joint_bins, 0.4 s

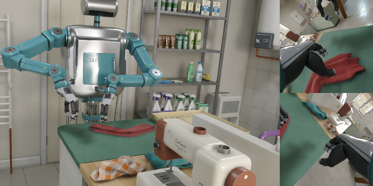R joints 51 61 -69 113 41 -54 43, 465 -251 982, 0 0 -100, 96 29 0, 36, tips 15 22 124, 21 72 126, 4 72 126. L joints 52 17 -90 107 10 -73 70, 384 -46 929, 8 -4 -100, -89 45 -9, 64, tips 15 -8 124, 21 -86 125, 4 -87 125. Torso joints 428. Base. Camera 1821 -576 1417, -87 44 -21, 44 90 7

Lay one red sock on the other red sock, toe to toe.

128 128 128 128 128 128 128 94 128 128 128 128 128 128 128 128 128 130 108 122 116 145 130 113 170 128 128 128 128 128 128 128 128 128 128 128 128 128
